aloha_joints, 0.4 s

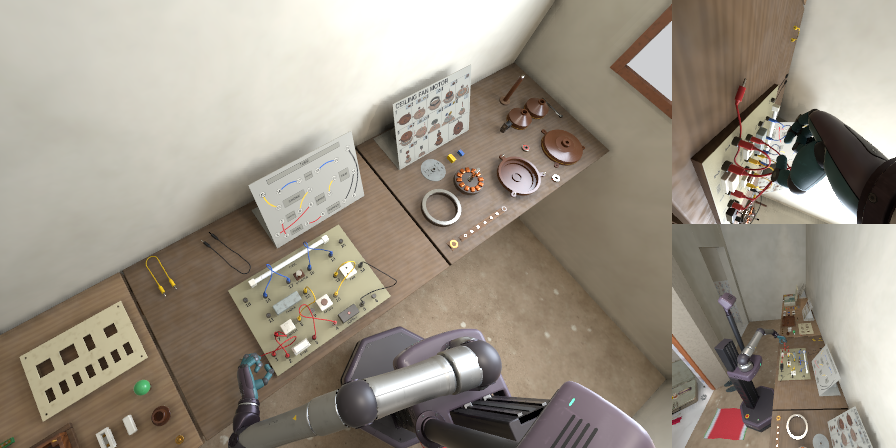R joints -87 78 6 46 -68 95 56, 258 539 109, 45 -77 -44, 86 51 0, 10, tips 18 29 106, 18 64 107, 7 44 74, -10 41 64, -22 40 59. Torso joints 727. Base. Camera 162 458 1323, 35 -21 -91, -32 -94 9
[-1.516, 1.369, 0.099, 0.799, -1.181, 1.654, 0.974, 0.10, 0.018, 0.029, 0.106, 0.018, 0.064, 0.107, 0.007, 0.044, 0.074, -0.010, 0.041, 0.064, -0.022, 0.040, 0.059, 0.727, 0.000, 0.000, 0.000]

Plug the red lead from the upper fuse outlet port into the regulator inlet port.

[-1.516, 1.367, 0.101, 0.796, -1.184, 1.658, 0.970, 0.10, 0.017, 0.029, 0.107, 0.017, 0.064, 0.107, 0.007, 0.044, 0.074, -0.010, 0.040, 0.066, -0.021, 0.039, 0.060, 0.726, 0.000, 0.000, 0.000]
